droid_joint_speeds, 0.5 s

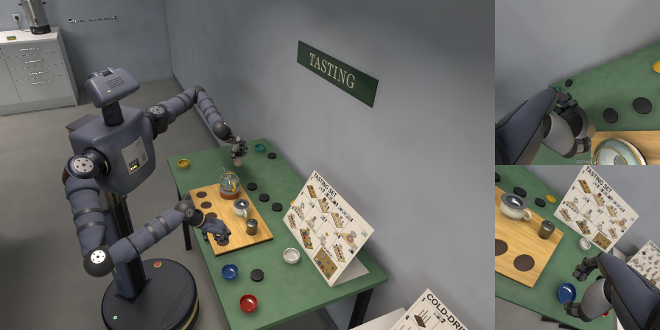R joints 56 40 -69 113 48 -64 30, 502 -66 174, 0 0 -100, 77 64 0, 44, tips 15 17 124, 24 76 125, 6 76 125, -10 40 66, -21 39 59. L joints 74 90 -88 133 46 -96 115, 373 451 226, 1 1 -100, -34 -94 -1, 49, tips 15 -15 124, 21 -77 125, 4 -80 125, -13 -78 122, -28 -76 109. Torso joints 781. Base. Camera 994 -901 1186, -32 76 -56, 92 39 0

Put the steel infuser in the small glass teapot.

[0.00, 0.00, 0.00, 0.00, 0.00, 0.00, 0.00, 0.54, 0.000, 0.000, 0.000, 0.000, 0.000, 0.000, 0.000, 0.000, 0.000, 0.000, 0.000, 0.000, 0.000, 0.000, 0.000, -0.09, -0.40, 0.03, 0.15, 0.17, -0.48, 0.70, 0.64, 0.000, 0.000, 0.000, 0.000, 0.000, 0.000, 0.000, 0.000, 0.000, 0.000, 0.000, 0.000, 0.000, 0.000, 0.000, 0.000, 0.000, 0.000, 0.000]
